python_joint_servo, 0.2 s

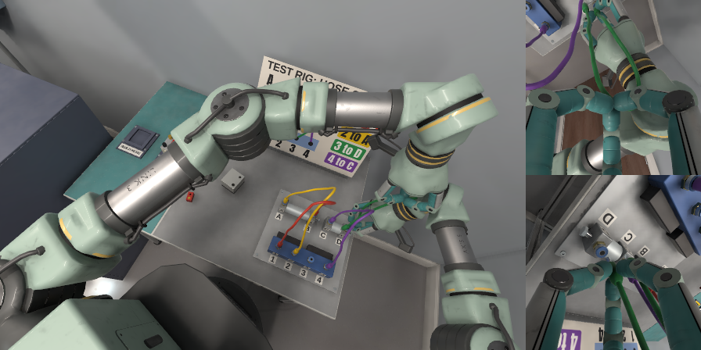R joints 86 22 -91 57 -104 104 58, 588 -126 108, -21 28 -94, -50 79 35, 8, tips 0 -10 146, 11 6 146, -12 7 146. L joints 105 -5 -82 54 -109 102 47, 580 -137 332, 11 -32 -94, 95 32 0, 1, tips 0 8 134, 8 -4 129, -6 -6 134. Torso joints 383. Base. Camera 223 -6 765, 41 25 -88, 65 -76 9
right.servo_j([1.494, 0.388, -1.594, 1.001, -1.814, 1.815, 1.015])
right.gripper.move(0.008)
right.move_thumb(0.000, -0.010, 0.146)
right.move_index(0.011, 0.006, 0.146)
right.move_middle(-0.012, 0.007, 0.146)
left.servo_j([1.841, -0.079, -1.437, 0.935, -1.907, 1.780, 0.823])
left.gripper.move(0.001)
left.move_thumb(0.000, 0.008, 0.134)
left.move_index(0.008, -0.004, 0.129)
left.move_middle(-0.006, -0.006, 0.134)
torso.move(0.383)
base.move(0.000, 0.000, 0.000)

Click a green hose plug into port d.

right.servo_j([1.493, 0.387, -1.594, 0.996, -1.813, 1.815, 1.012])
right.gripper.move(0.000)
right.move_thumb(0.000, 0.002, 0.140)
right.move_index(-0.006, -0.003, 0.136)
right.move_middle(0.005, -0.002, 0.136)
left.servo_j([1.819, -0.068, -1.440, 0.958, -1.914, 1.761, 0.838])
left.gripper.move(0.000)
left.move_thumb(0.000, 0.000, 0.128)
left.move_index(0.006, -0.003, 0.128)
left.move_middle(0.003, 0.002, 0.127)
